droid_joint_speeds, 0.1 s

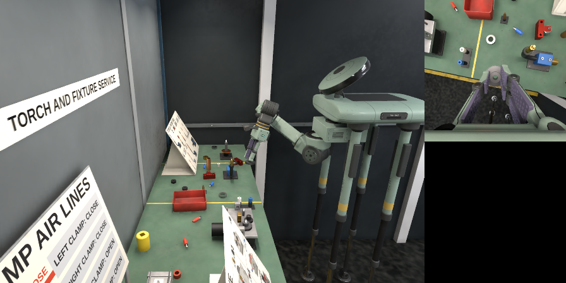R joints 48 113 -54 120 -70 95 72, 600 152 183, 34 14 -93, 19 -98 -8, 21. Torso joints 616. Base. Camera 784 1391 730, 0 -94 -35, -100 0 -1

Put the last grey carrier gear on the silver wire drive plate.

[-0.69, 0.02, -0.22, -0.40, -0.17, -0.03, -0.45, 0.92, -0.011, 0.000, 0.000, 0.00]
